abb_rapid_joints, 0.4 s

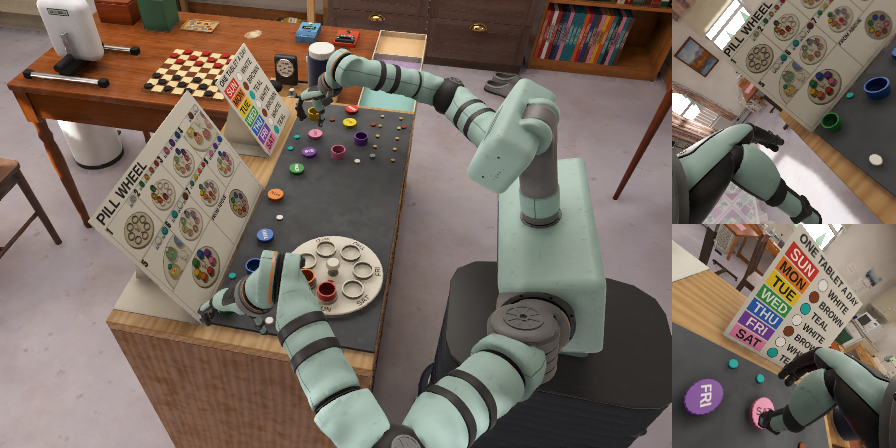R joints 69 77 -28 89 90 -99 73, 645 -423 78, 0 1 -100, 94 -35 0, 45, tips 12 10 105, 18 68 106, 3 68 106. L joints 96 83 -58 108 102 -89 75, 599 260 115, 0 0 -100, -100 5 0, 81, tips 13 10 103, 18 -89 104, 3 -89 105. Torso joints 114. Camera 325 713 881, 15 -68 -72, -98 -22 1
T_ROB_R: MoveAbsJ [68.6,77.1,-27.7,88.5,90.2,-99.1,73.5], vmax, fine, tool0;
T_ROB_R: g_MoveTo 45.3;
T_ROB_R: Set_thumb [12.3,10.3,104.9];
T_ROB_R: Set_index [17.9,68.3,105.5];
T_ROB_R: Set_middle [3.4,68.2,105.6];
T_ROB_L: MoveAbsJ [96.0,82.6,-58.0,108.4,102.0,-88.7,75.2], vmax, fine, tool0;
T_ROB_L: g_MoveTo 80.6;
T_ROB_L: Set_thumb [12.8,10.3,103.3];
T_ROB_L: Set_index [17.8,-89.0,104.3];
T_ROB_L: Set_middle [3.4,-89.5,105.3];
Set_torso [114.0];

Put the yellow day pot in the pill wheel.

T_ROB_R: MoveAbsJ [69.7,75.3,-27.3,72.0,84.4,-93.9,65.2], vmax, fine, tool0;
T_ROB_R: Set_thumb [12.4,10.1,104.9];
T_ROB_R: Set_index [17.9,68.5,105.5];
T_ROB_R: Set_middle [3.5,68.8,105.6];
